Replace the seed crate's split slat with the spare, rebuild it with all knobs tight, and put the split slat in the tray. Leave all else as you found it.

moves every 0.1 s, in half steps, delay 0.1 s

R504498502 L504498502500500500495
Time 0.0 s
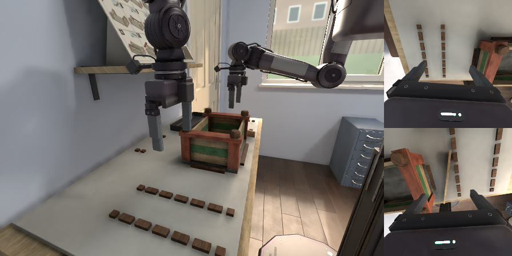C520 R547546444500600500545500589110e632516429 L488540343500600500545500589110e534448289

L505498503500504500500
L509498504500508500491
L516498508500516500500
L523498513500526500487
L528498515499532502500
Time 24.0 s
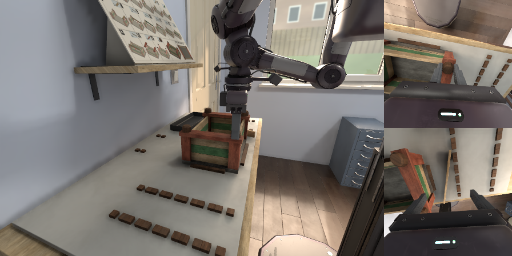C520 R547546444500600500545500589110e632516428 L529550365501600500478501402026e530456296

L502498501500422500500
L502498501500422500500
L502498501500422500500
L502498501500422500500
L504498502500422500500
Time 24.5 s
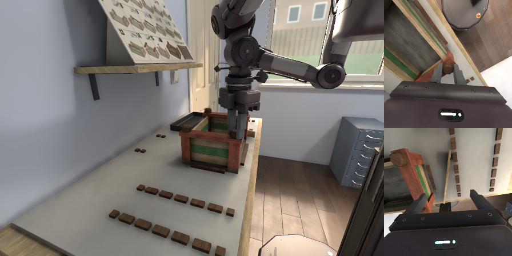C520 R547546444500600500545500589110e632516429 L530550365500600501551501414026e531458295

L504498502500422500500
L504498502500422500500
L504498502500424500500
L504498502500424500500
L504498502501422498500
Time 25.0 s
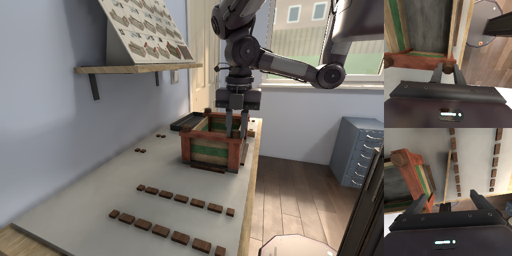C520 R547546444500600500545500589110e631516429 L530550366500600501596500471026e532460295

L504498502501422498500
L504498502500422500500
L502498501500422500500
L504498502500422500500
L502498501500422500500
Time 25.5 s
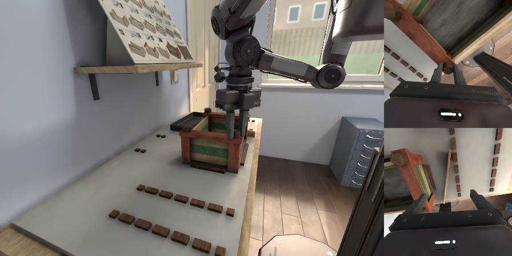C520 R547546444500600500545500589110e631516429 L529550366500600501590500543026e533462294

L502498501500422500500
L502498501500422500500
L502498501500440500500
L504498502500470500500
hold
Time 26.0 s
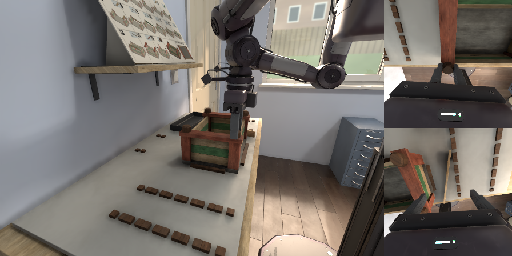C520 R547546444500600500545500589110e631516429 L529550366499600500542500591026e533464295

hold
L504498502500500500500
hold
L504496502
Le497492503
L504498502e499500502
hold
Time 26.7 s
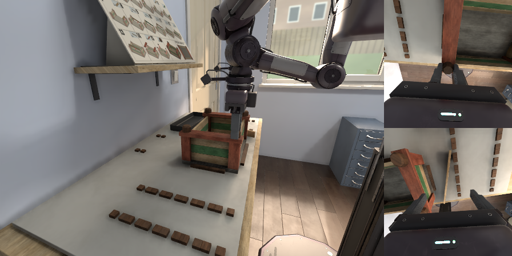C520 R547546444500600500545500589110e632516429 L529550366499600500538500593026e533463295

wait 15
L504498502500500500515
hold
hold
hold
hold
hold
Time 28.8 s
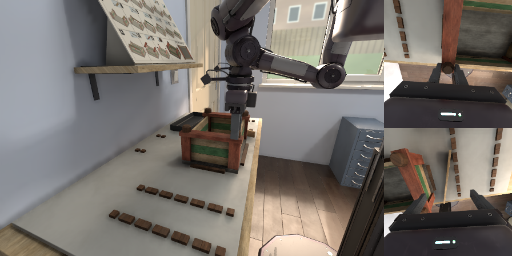C520 R547546444500600500545500589110e632516429 L529550366499600501538500593039e533464295

hold
hold
hold
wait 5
L502498501500514500500
L502498501500538500500
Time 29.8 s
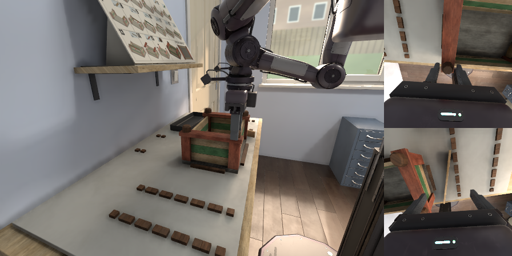C520 R547546444500600500545500589110e632516429 L529550366500600501539500592041e533464295

L503498499499556502500
L503498499499560502500
L502498501500560500500
L503498503500560500500
L502498501500560500500
